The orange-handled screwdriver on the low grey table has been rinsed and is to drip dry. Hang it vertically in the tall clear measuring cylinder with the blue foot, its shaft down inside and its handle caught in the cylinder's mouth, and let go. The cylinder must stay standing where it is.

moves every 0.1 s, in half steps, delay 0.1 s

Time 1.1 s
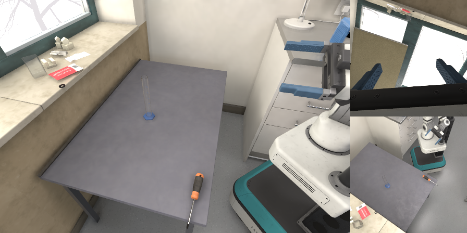C544 R560554348407507535470540413110e669510392

hold
R498504501496502499500
R495512503493504496495
R491522503487508494500
R486532506482512490500
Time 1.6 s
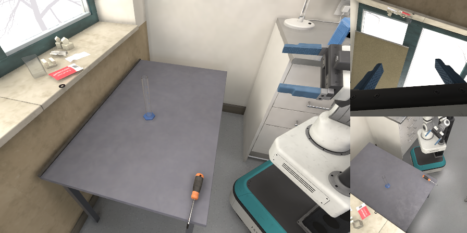C544 R560556349408510537469537412105e669510392

R481540507476514489500
R479546508472518487496
R479550508473518485500
R479554508471518485500
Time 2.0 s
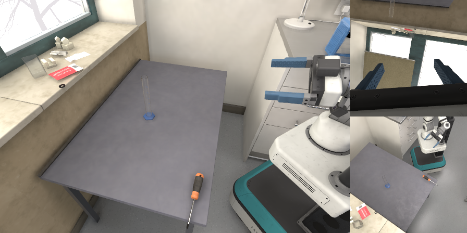C544 R555565351414526544461523411101e665508385

R479552508471520487500
R479552506471520487495
R480552504471518485500
R482552505471518487500
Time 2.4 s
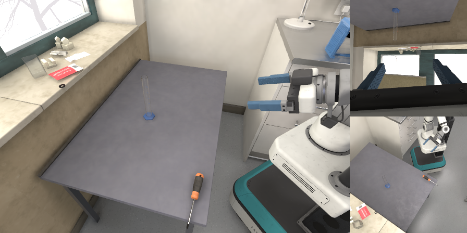C544 R551577352425545548450508414096e658507378

R480554502471520487500
R480552502471520487496
R480552502471520487500
R482554503471520487497
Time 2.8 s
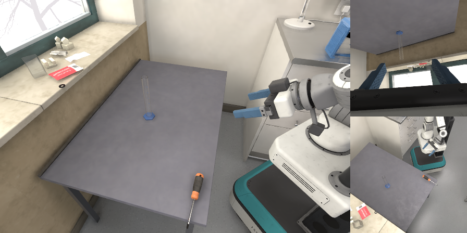C544 R547589353437562547437496422092e652507372

R481556500470518489500
R481554500470518489500
R481554500470520489500
R482556499470520489495
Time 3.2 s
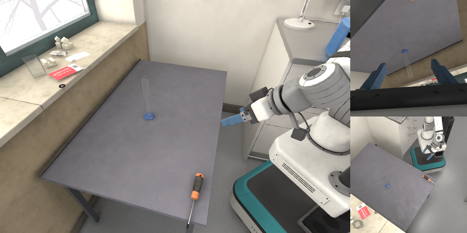C544 R542601353450577539426485435089e643508368

R482556499470520489500
R482554499470520489500
R482556499472520489500
R482556497472522489496
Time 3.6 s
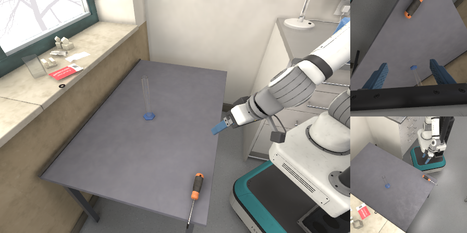C544 R538614353463589528415479452084e634510366

R480558496470522489500
R480558496471522491500
R480558496471522491500
R483558495471522491495
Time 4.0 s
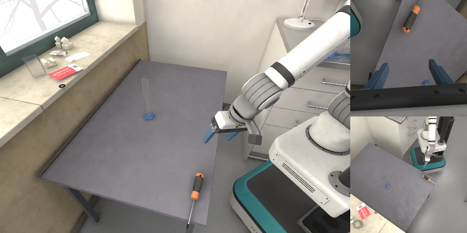C544 R534627352473596513407478472080e622513364

R481558494471522493500
R480558492471522493500
R480558492473524492500
R481560492473524492496
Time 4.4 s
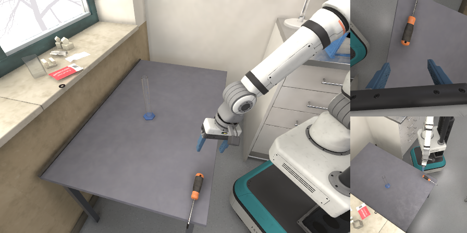C544 R530640350480598496402480493075e610518365

R482560490473524494500
R485560489473526494497
R487554488475524492500
R489546488479520494500
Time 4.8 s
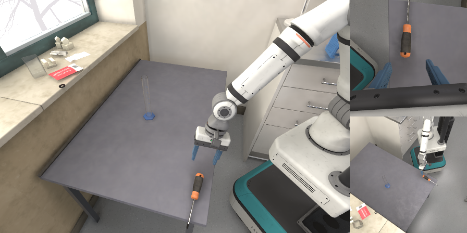C544 R526653348484597480402487516068e598524367

R491536489484516497500
R495524490488512498500
R498512493492506498500
R499504498498502499497
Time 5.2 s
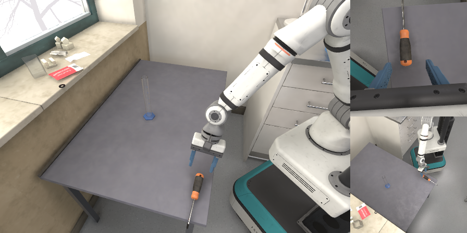C544 R525660345484594471404492528068e591530368

R500500500500500500497
R502498501500500500497
hold
R500500500
hold
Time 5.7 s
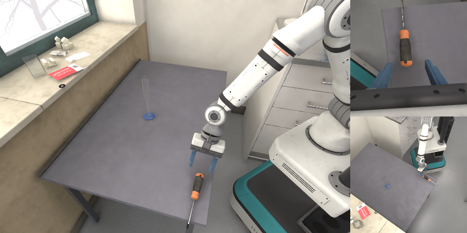C544 R525660345484594471404492528065e590530368

hold
R501502498500500500490
R504516495
R504534489500500500493
R499552483
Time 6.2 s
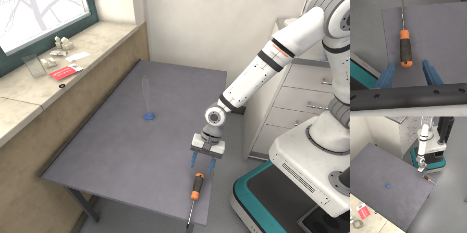C544 R525661345484594471404492528055e589531368

R495560482500502500500
R495554484
R495540488
R496526493
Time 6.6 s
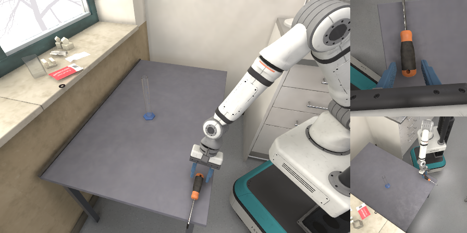C544 R524673341484594471405493529050e582538365

R495516494
hold
R500502500
hold
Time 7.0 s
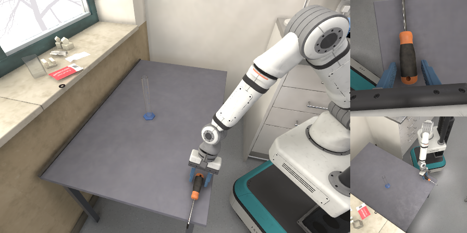C544 R523677340484594471405492529050e579541364

hold
R500498500500500500460
R500498500500500500460
R500500500500500500460
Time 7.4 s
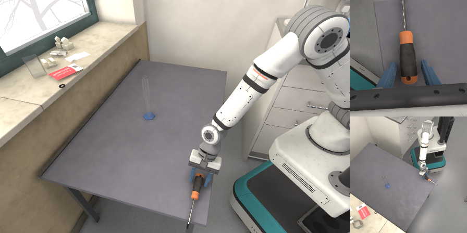C544 R523677340484594471405492529041e579541364

R500500500500500500460
hold
hold
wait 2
R500484500
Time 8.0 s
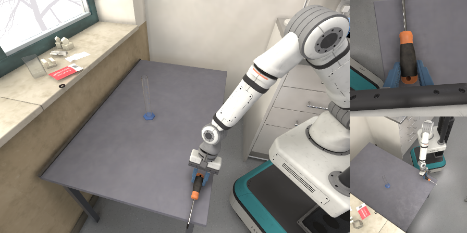C544 R523677340484594471405492529032e579541364

R499464502500498500500
R496442507506494502500
R491426516511488505500
R481416534518484510500
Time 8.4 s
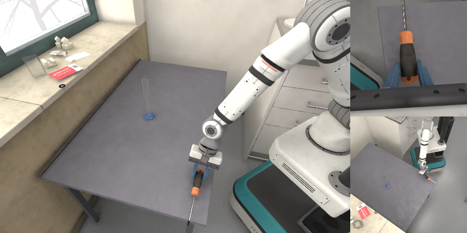C544 R523668341484595473404491526032e583537364

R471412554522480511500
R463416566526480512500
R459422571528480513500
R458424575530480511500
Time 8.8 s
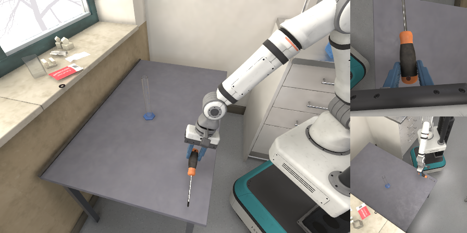C544 R516650353478597487403479508032e593528367

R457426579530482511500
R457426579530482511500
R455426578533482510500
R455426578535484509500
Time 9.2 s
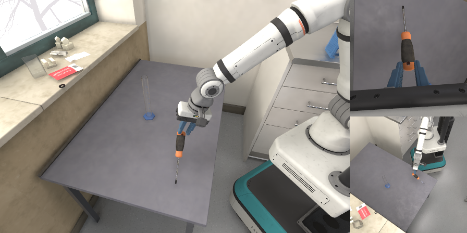C544 R505632372470595507405471486013e600523372

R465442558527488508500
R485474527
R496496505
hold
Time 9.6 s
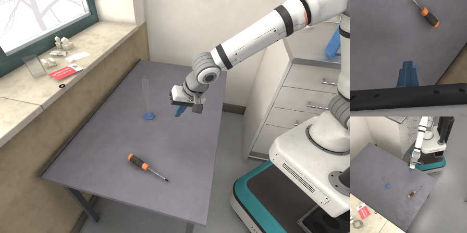C544 R501624380466593516407470478000e601522373

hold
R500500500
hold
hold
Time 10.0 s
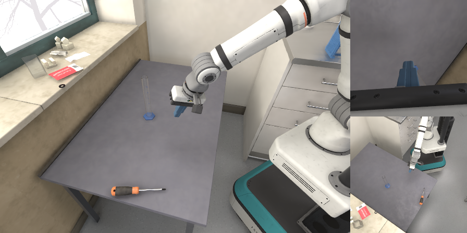C544 R501624380466593516407470478000e601522373

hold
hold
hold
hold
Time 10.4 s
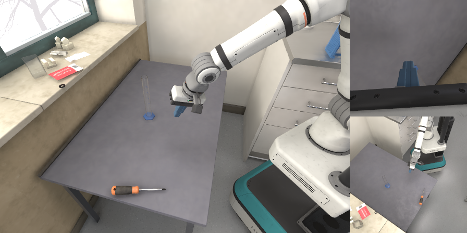C544 R501624380466593516407470478000e601522373

hold
R495502494498504501540
R489508488496510501540
R483514480491516501540
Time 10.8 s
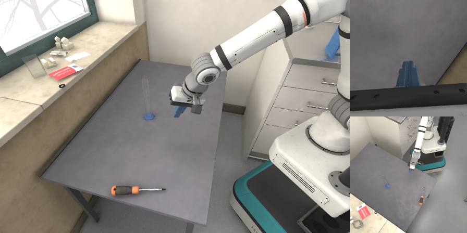C544 R500625379466593516407469480004e601522372

R478518475489522503540
R472520468487526502540
R467524465484530504540
R466526462484532504500
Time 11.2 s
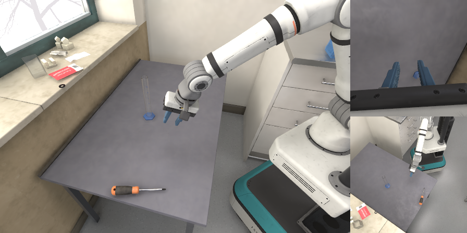C544 R494630372468594513406467503045e593527370

R467524463484532504500
R467524463484530504500
R467524463484530504500
R467526463484530504500
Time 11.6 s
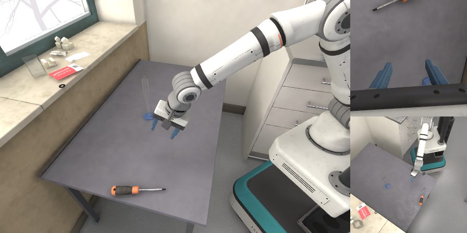C544 R488634365468594511409466526067e588532368

R469526465484532505500
R469524465482532505500
R467524463482530503500
R467526463484530504500
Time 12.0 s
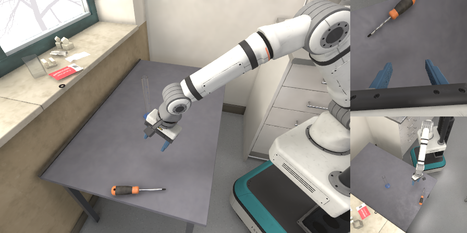C544 R480641356468594506421470554067e580540364

R467526465484530504500
R467524465484530504500
R467524463484532504500
R467524463484532504500
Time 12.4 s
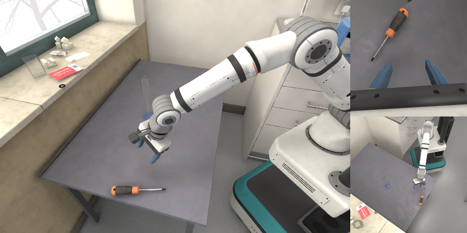C544 R473646349467594504435474572067e575546361

R467524463484530505500
R467524463484530505500
R467522463484530504500
R466524467482530503500
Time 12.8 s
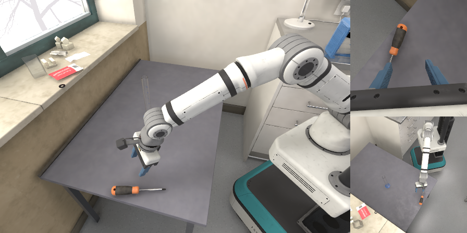C544 R466651341465594501455482588067e570555358

R468526467482532505500
R471526470484532504500
R475526473484530504500
R478526483486526504500
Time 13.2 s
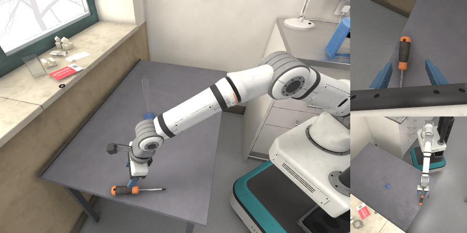C544 R459657334462593498478493597067e565564354

R483522488489522503500
R489516495491516501500
R494510498493510502500
R498504499
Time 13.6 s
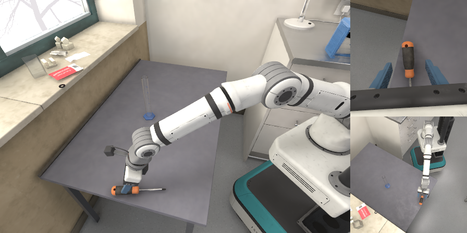C544 R456661332461592497493500600067e563570353

R500502500500502500500
R500500500
hold
R498502499500500500489
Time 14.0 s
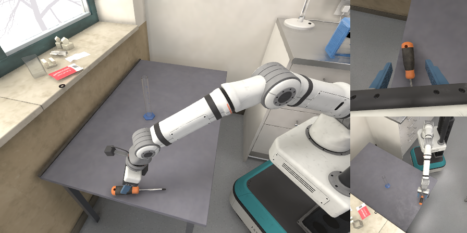C544 R456662332460592497495501600067e563571353

R494516500
R487532500500498500483
R480550498
R476556497
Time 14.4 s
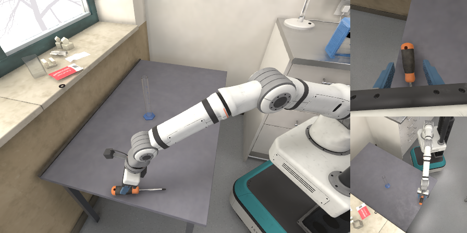C544 R454667332460592497494501600053e561575353

R478552497
R484538499
R487526500
R492516500
